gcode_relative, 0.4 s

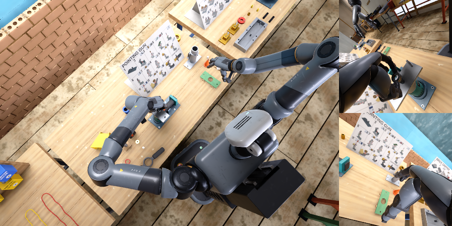R 392 -319 257, 0 0 -100, 100 0 0, 96, tips 17 -13 122, 29 106 123, 6 107 125, -18 107 121. L 459 58 181, 3 0 -100, 26 97 0, 12, tips 18 -26 108, 26 -64 109, 6 -45 65, -13 -42 58. Base. Camera 136 242 1302, 22 -19 -96, -64 -77 0

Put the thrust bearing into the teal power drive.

T2 G91 G1 X2.6 Y0.4 Z-6.7 A0.7 B0.1 C0.0 S0.0
